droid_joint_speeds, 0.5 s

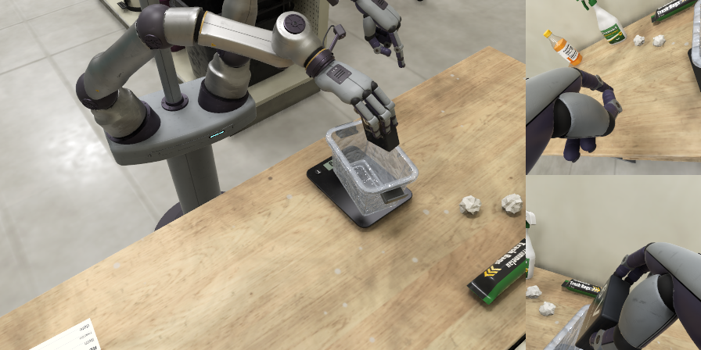R joints -51 57 65 -82 34 103, 606 301 238, 38 39 -84, 91 4 42, 65, tips 17 8 137, 26 90 138, 5 90 138, -15 85 134. L joints 8 -12 119 -51 44 52, 371 463 205, 0 0 -100, -81 -59 0, 0, tips 36 -86 104, 29 -124 133, 6 -28 83, -11 -25 77. Camera 1146 -176 870, -61 24 -75, 42 91 -5

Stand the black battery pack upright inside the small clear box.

[-0.01, 0.03, -0.04, 0.02, 0.01, -0.02, 0.52, 0.000, 0.000, 0.000, 0.000, 0.000, 0.000, 0.000, 0.000, 0.000, 0.000, 0.000, 0.000, 0.00, 0.00, 0.00, 0.00, 0.00, 0.00, 1.00, 0.000, 0.000, 0.000, 0.000, 0.000, 0.000, 0.000, 0.000, 0.000, 0.000, 0.000, 0.000]
